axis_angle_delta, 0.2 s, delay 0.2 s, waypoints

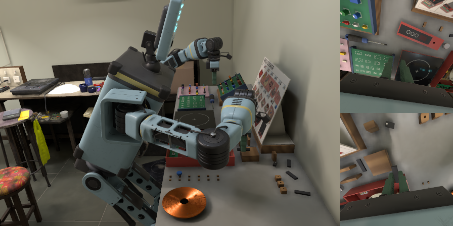R 491 -149 79, 1 -1 -100, -7 -100 1, 13. L 409 383 195, -1 0 -100, -1 -100 0, 21. Base. Camera 323 -1150 673, -11 91 -39, 99 9 -7

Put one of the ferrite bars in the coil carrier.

right position: -7.6 5.2 0.1; rotation: 0.00 0.01 -1.00 18.2; gripper: 0.0
left position: 0.0 0.0 0.0; rotation: 0.00 -1.00 0.05 0.2
base: -0.1 0.0 0.0
